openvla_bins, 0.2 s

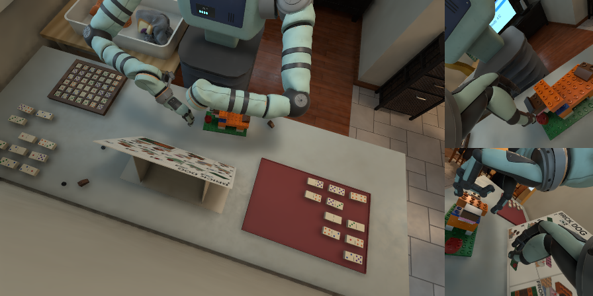R -127 -104 822, 19 47 86, 74 51 -45, 8, tips 13 29 105, 17 49 106, 3 49 105. L -35 -174 843, 1 39 92, -13 91 -39, 35, tips 13 -6 105, 13 -71 105, 5 -36 62. Base. Camera 1597, 6 -39 -92

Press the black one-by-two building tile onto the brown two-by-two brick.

128 128 128 128 128 128 26 128 128 128 128 128 128 128 128 128 128 129 131 128 128 128 92 128 127 128 128 129 128 128 128 128 128 128 128
